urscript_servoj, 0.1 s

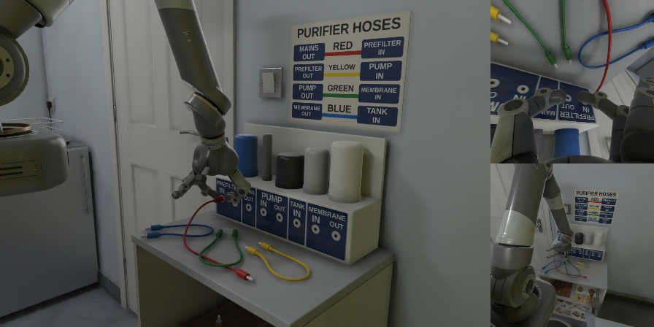R joints -9 36 -8 127 -78 -24 -26, 558 91 95, 31 29 -91, -55 83 8, 18, tips 0 -22 158, 30 120 161, 0 20 160, -30 120 161. Torso joints 830. Camera 40 -728 394, 57 79 -21, 81 -59 0
servoj([-0.1512, 0.6219, -0.1387, 2.2178, -1.3573, -0.4183, -0.4564])
rq_move(225)
set_thumb([0.000, -0.022, 0.158])
set_index([0.030, 0.120, 0.161])
set_middle([0.000, 0.020, 0.160])
set_ring([-0.030, 0.120, 0.161])
set_torso([0.830])

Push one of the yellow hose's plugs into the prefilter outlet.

servoj([-0.0696, 0.6647, -0.2156, 2.1384, -1.6621, -0.6329, -0.4164])
set_index([0.030, 0.123, 0.158])
set_ring([-0.030, 0.124, 0.157])
